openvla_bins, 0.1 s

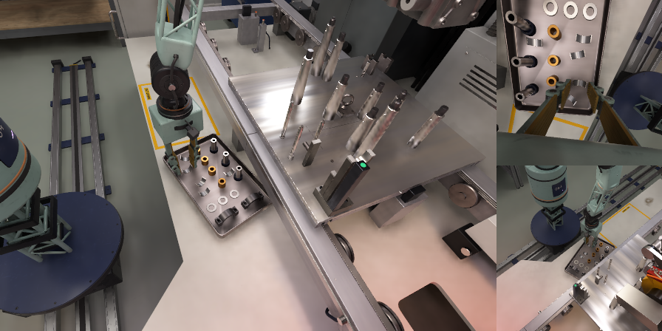R -212 -5 853, -9 61 79, -81 41 -41, 46. Base. Camera 727, 9 -61 -79

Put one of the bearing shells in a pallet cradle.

128 128 128 126 127 129 45 128 128 128
